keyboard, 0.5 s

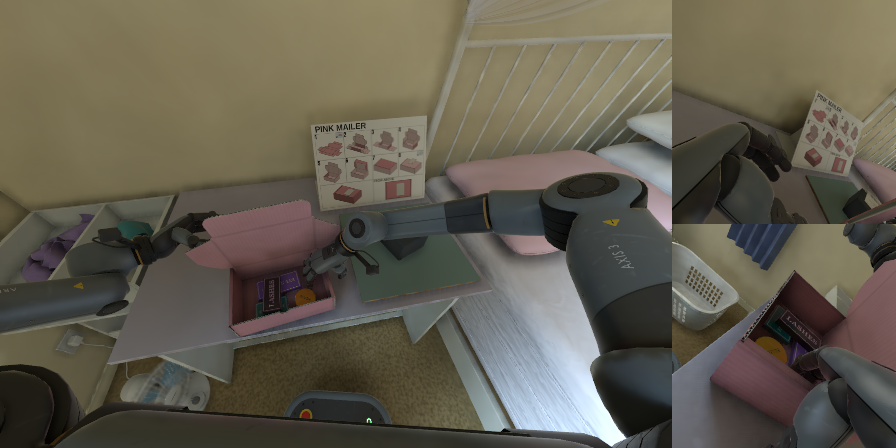R -27 582 316, 2 100 7, -99 4 -16, 67, tips 17 7 123, 28 95 124, 6 86 124, -16 87 121. L -277 419 348, 95 31 7, 10 -7 -99, 48, tips 17 -14 124, 26 -78 125, 6 -78 125, -15 -79 121. Base. Head 3 48. Camera 1362, 0 74 67, 100 0 0

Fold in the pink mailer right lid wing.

R> x16 index 0 -12 0 L> w2 x1 thumb 0 -1 -1
